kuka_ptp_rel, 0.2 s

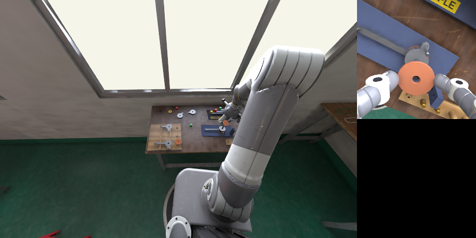R joints 11 30 -6 111 -7 46 28, 543 -132 881, -1 1 -100, 51 -86 -1, 47, tips 0 -37 175, 30 94 176, 0 34 178, -30 95 176. Torso joints 735. Base. Camera 13 164 1596, 59 6 -81, 10 -100 0

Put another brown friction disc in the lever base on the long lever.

PTP_REL {A1 -0.07, A2 0.74, A3 0.07, A4 0.11, A5 0.42, A6 -1.01, A7 0.29}
GRIP(32.5)
